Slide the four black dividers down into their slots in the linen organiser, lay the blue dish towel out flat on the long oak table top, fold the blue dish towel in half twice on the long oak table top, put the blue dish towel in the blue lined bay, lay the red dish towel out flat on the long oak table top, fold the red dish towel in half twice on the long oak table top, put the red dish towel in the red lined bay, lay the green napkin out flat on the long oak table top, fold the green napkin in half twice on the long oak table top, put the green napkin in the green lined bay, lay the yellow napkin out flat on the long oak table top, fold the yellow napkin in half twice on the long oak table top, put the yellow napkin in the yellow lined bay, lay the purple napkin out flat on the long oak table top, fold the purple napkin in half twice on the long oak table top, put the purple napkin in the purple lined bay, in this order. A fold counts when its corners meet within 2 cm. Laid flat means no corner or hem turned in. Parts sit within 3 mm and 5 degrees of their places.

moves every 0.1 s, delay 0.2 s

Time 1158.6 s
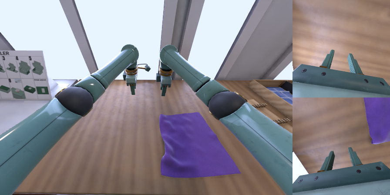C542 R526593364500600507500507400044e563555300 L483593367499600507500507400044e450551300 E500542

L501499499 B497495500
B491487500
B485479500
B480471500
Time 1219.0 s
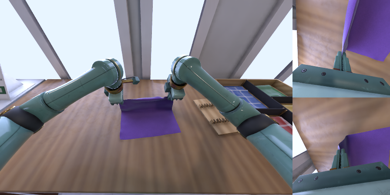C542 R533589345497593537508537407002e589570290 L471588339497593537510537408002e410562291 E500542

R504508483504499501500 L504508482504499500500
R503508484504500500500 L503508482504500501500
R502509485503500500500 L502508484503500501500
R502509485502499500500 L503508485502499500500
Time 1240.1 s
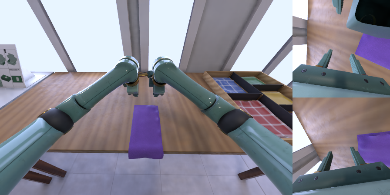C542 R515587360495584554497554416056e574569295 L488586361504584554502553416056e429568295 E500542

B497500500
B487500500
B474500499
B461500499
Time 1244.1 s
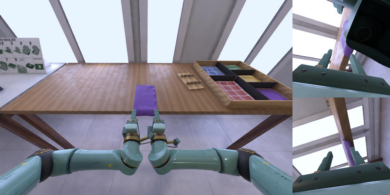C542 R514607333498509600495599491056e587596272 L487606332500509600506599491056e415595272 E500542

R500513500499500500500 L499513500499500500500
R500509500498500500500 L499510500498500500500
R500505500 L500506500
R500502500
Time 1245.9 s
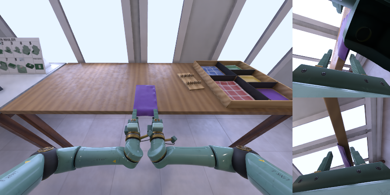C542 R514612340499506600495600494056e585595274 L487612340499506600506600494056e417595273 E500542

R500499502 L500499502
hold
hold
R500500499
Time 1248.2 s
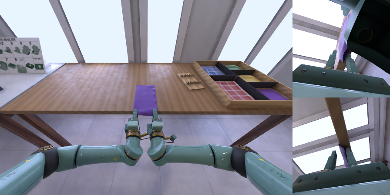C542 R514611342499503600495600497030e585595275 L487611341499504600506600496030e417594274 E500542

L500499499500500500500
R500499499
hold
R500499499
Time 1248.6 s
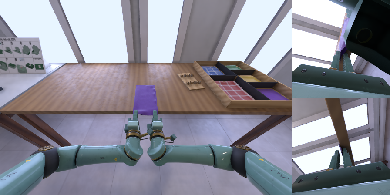C542 R514611342499503600495600497012e585594275 L487611341499503600506600497012e418594274 E500542

R500498499 L500498499
R500498499
R500498499 L500498499e500497503
L500499499
hold
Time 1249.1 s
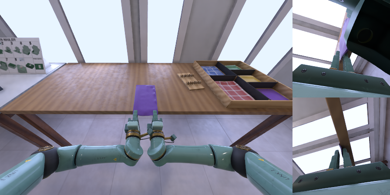C542 R514611341499503600495600497012e585595275 L487610341499503600506600497012e417594274 E500542

hold
hold
R500500499500500500488 L500500499500500500488
hold
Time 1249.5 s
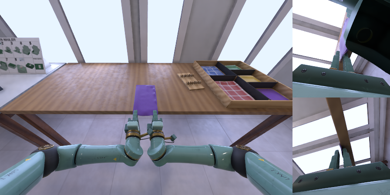C542 R514611341499503600495600497012e585595275 L487610341499503600506600497012e417594275 E500542

hold
hold
R500499500
hold
hold
R500500500 L500500500
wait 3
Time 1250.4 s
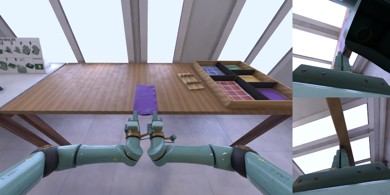C542 R514611341499503600495600497002e585595275 L487611341499503600506600497002e417594275 E500542

Le500494506
Le502484516
Le504476523
Le506474524
Le509474523
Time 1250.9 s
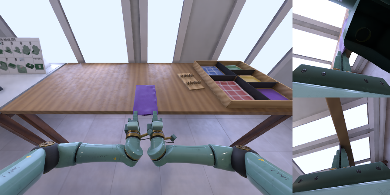C542 R514611341499503600495600497002e585595275 L487611341500503600506600497002e418591278 E500542

Le511473522
Re499495505 Le511477517
Re498485516
Re496477523
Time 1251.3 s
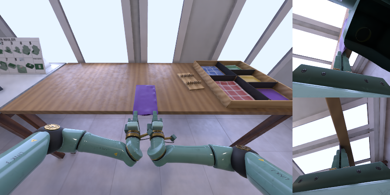C542 R514611341499503600495600497002e585595275 L487611341500503600506600497002e421579288 E500542

Re493474524
Re490472523
R500500499e488472522
R500498500e489475519 L500498499
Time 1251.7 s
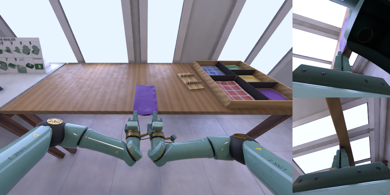C542 R514611341498503600495600497002e583586283 L487611341499503600506600497002e423576290 E500542

R500495500498501500500e495484511 L500495499498500500500
R500490500496500500500 L500489499496500500500
R501482499494500500500 L499481499494500500500
R501475498492500500500 L499475498492501500500e490481506
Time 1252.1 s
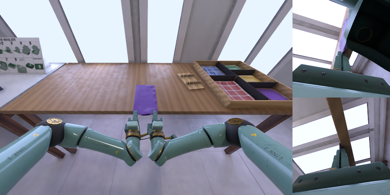C542 R514610341499504600495600496002e579576291 L487610341499505600506600495002e422576290 E500542

R500472497491500500500 L499473496491501500500e490479506
R500471495490499500500 L500471495490500500500e490481505
R500471495489499500500 L500471495489500500500
R500472495489500500500e507482504 L501471494489500500500
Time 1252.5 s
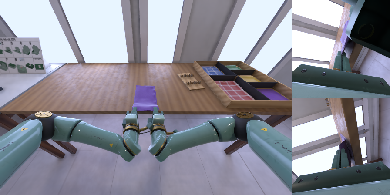C542 R514601341498515599495599484002e584570292 L487600340501516599505599484002e418569292 E500542

R501472495489500499500e505482504 L500471494489500500500
R500472494489500500500e504483504 L500471494489501500500
R500472494489500500500 L500472494490501500500
R500472494489499500500 L500472494490500500500
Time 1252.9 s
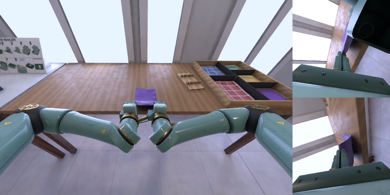C542 R514589338497532595495595468002e587562294 L487588338501533595506594467002e415562294 E500542

R500472494490499500500 L500472493490500500500e501480505
R501472493490500500500 L501472491490500500500
R500471492490500500500 L500473491490500500500
R500471491491500500500 L499473491490500500500
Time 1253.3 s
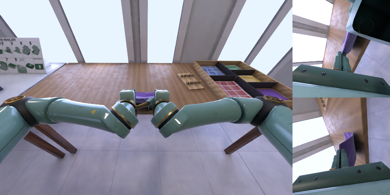C542 R514576336496547588496588453002e588555296 L487576335502547588505588453002e414554295 E500542

R500472491491500500500 L499472491491501500500
R500473491491500499500 L500471492491501500500
R500473491491500499500 L500471492490500500500
R500473492490500500500 L500472491490500500500
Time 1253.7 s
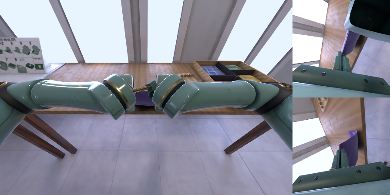C542 R514564332496559581496581441002e587544297 L487564331503559581505580441002e414543297 E500542

R500473492490500500500 L500473492491500500500
R500476492492500500500 L500476493492500500500
R500482493495499500500 L500482494494500500500
R500489495497499500500 L500489495497500500500
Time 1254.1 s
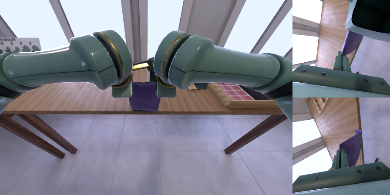C542 R514552329496570571497571430002e586530297 L487551328503570571504571430002e415529296 E500542

R500494498498500500500 L500494498
L500498500499500500500
hold
L500500499
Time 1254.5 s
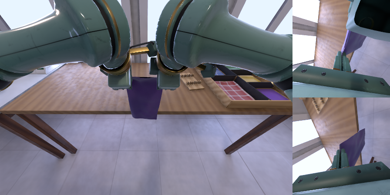C542 R514547326495574567497567426002e586524296 L487546326503574567504567426002e415523295 E500542

hold
hold
hold
hold
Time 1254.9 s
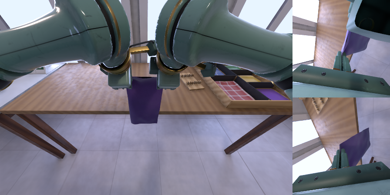C542 R514547327495574567497567426002e586524296 L487546326503574567504567425002e415523295 E500542

hold
hold
hold
hold
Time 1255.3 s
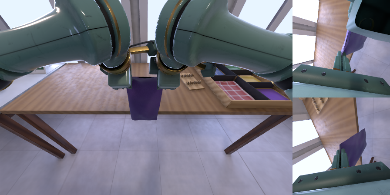C542 R514547327495574567497567426002e586524296 L487546326503574567504567426002e415523295 E500542

hold
hold
hold
hold
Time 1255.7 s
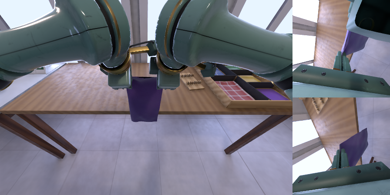C542 R514547327495574567497567426002e586524296 L487546326503574567504567426002e415523295 E500542

hold
hold
hold
hold
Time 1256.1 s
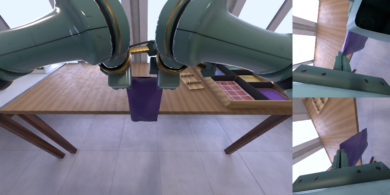C542 R514547327495574567497567426002e586524296 L487546326503574567504567426002e415523295 E500542

hold
R500503500 L500503500
R500508500 L500508500
R500515501 L500515501
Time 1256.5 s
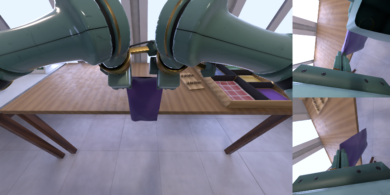C542 R514547327495574567497567426002e586524296 L487546326503574567504567426002e415523295 E500542

R500521502 L500521503e499521503
R500524504 L500525504e499526504
R500525505 L500526505
R501524507 L500525507
